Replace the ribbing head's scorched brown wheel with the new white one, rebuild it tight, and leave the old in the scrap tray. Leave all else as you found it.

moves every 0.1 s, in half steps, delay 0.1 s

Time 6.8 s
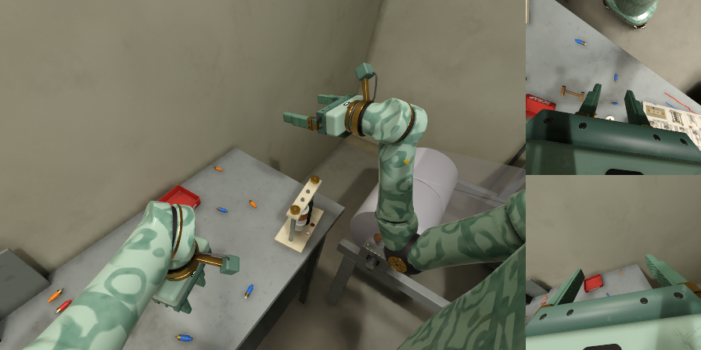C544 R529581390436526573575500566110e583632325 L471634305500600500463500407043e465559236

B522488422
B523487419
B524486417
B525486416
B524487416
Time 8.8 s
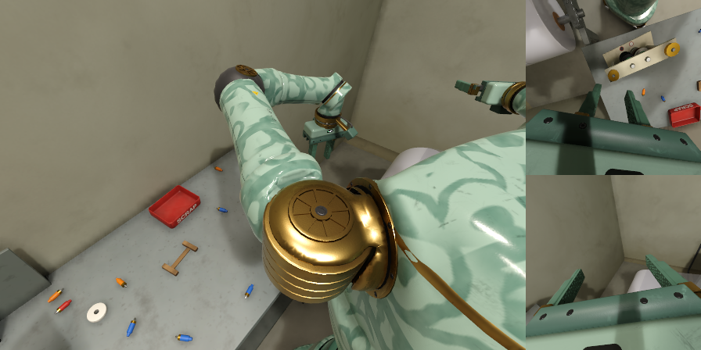C544 R649581418510526596599500489110e636632335 L547634404500600500406500465043e492559361

hold
R500500498
R500504498
R500510500e500510502 L500498500e498502501
R500514500e503516505 L500498500e496506501
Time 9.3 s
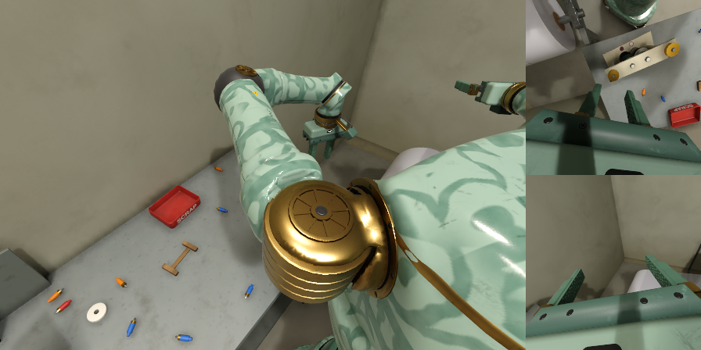C544 R649582419510526596599500489110e636633334 L547634404500600500406500465043e492559361

R500516500e503520505 Le496508501
R500518500e501520502 L500496500e496506501
R500522498e501526502 Le496508501
R500528498e501530502 Le496510501
R500530500e501532504 Le495514503
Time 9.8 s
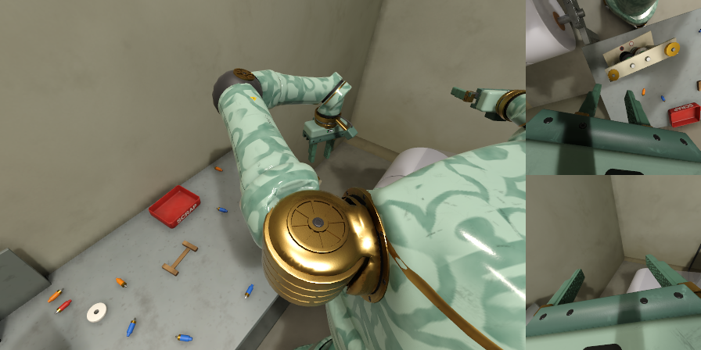C544 R649588419510526596599500489110e637639335 L547634404500600500406500465043e491561362

R500532500e503536505 Le495514503
R500536498e503538505 L500498498e495514503
R500538498e503542505 Le495516503
R500540500e502542507 Le495518503
R500542500e502544507 L500498500e495518503
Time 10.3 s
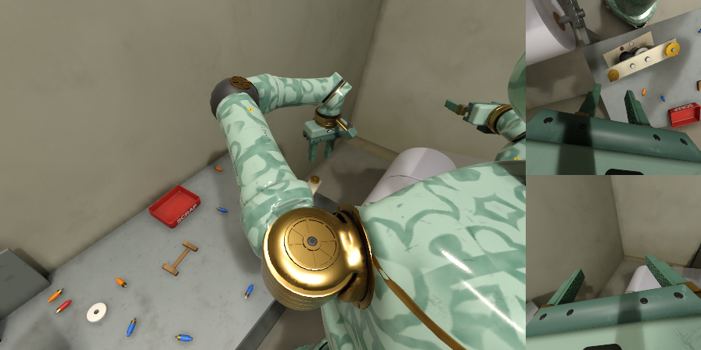C544 R649598419510526596599500489110e637650336 L547634404500600500406500465043e489566362

R500544500e503546505 Le495518503
R500544500e503546505 L500498500e495518503
R500544498e501546504 Le495518503
R500546498e499548504 Le495520503
R500548500e501548504 Le495520503
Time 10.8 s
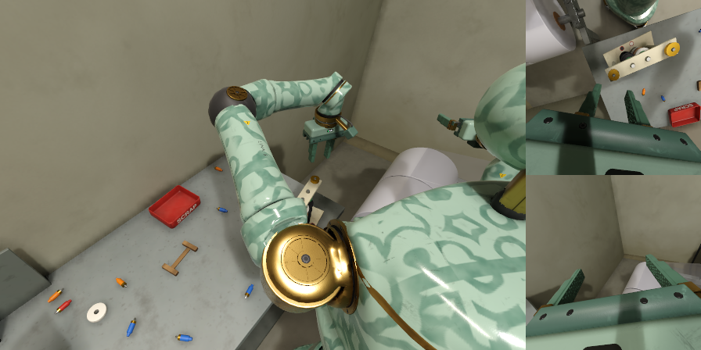C544 R649610419510526596599500489110e637662337 L547634404500600501406500465043e487571363

R499550504498500500500e503548505 Le497520503
R499554506496500499500e501546502 Le497520503
R498558508496500499500e496546499 Le497518503
R498560508496500499500e496548499 Le497518503
R500560510496500501500e499548504 Le497520503
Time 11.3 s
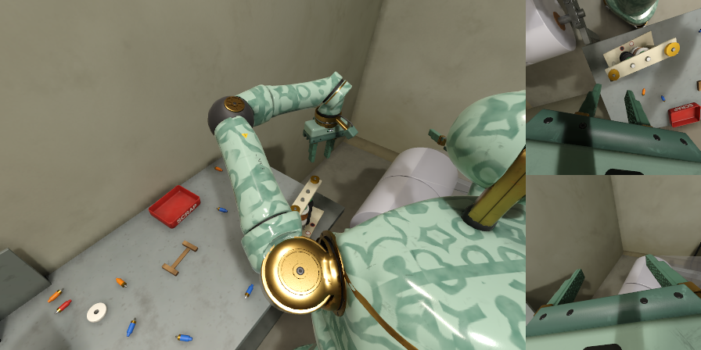C544 R649624420510528595599499489110e637675337 L547633404500600501406500465043e486576364

R500556510496500501500e502546507 L502500500e497520503
R500552508496500499500e506544508 Le499520504
R499548506496500499500e508544510 Le497520503
R499546506496500499500e505540512 Le497518503
R499540506496500499500e502534507 Le497516503
